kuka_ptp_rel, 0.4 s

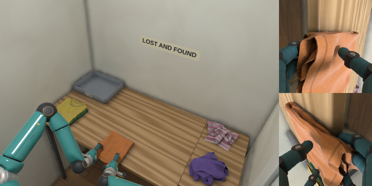R joints 111 52 -91 124 19 -65 -74, 556 25 815, 74 41 -54, -57 -4 -82, 41, tips 0 -29 145, 12 29 146, -12 29 147. L joints 141 46 -125 129 -138 85 136, 547 140 816, 79 24 -57, 57 5 82, 41, tips 0 29 146, 12 -29 147, -12 -28 147. Torso joints 336. Base. Camera 31 -466 1885, 65 43 -63, 58 -81 4

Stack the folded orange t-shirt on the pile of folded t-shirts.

R: PTP_REL {A1 -0.50, A2 -0.02, A3 -0.16, A4 0.85, A5 -0.78, A6 -0.79, A7 0.44}
R: GRIP(19.0)
R: SET_thumb({thumb_x 0.0, thumb_y 7.8, thumb_z -0.1})
R: SET_index({index_x 0.0, index_y -6.9, index_z 0.0})
R: SET_middle({middle_x 0.0, middle_y -6.8, middle_z 0.0})
L: PTP_REL {A1 -0.49, A2 -0.48, A3 0.08, A4 0.31, A5 -0.21, A6 0.66, A7 0.70}
L: GRIP(17.5)
L: SET_thumb({thumb_x 0.0, thumb_y -11.2, thumb_z 0.0})
L: SET_index({index_x 0.0, index_y 10.4, index_z 0.1})
L: SET_middle({middle_x 0.0, middle_y 9.7, middle_z 0.1})
